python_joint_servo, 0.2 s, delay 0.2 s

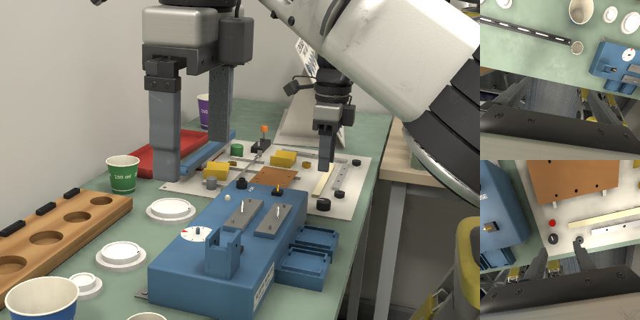R joints -44 136 30 143 -88 52 81, 270 -204 917, -1 -1 -100, 1 -100 1, 50. L joints 160 85 -129 116 -71 115 -147, 302 394 1112, 0 0 -100, 0 -100 0, 110. Torso joints 406. Base. Camera 122 837 1261, 28 -90 -32, -95 -31 4
right.servo_j([-0.775, 2.369, 0.523, 2.493, -1.534, 0.904, 1.405])
right.gripper.move(0.050)
left.servo_j([2.788, 1.490, -2.250, 2.022, -1.244, 2.010, -2.566])
left.gripper.move(0.110)
torso.move(0.406)
base.move(0.000, 0.000, 0.000)

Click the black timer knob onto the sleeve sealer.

right.servo_j([-0.991, 2.425, 0.602, 2.476, -1.732, 0.895, 1.598])
left.servo_j([2.787, 1.492, -2.250, 2.023, -1.245, 2.010, -2.567])
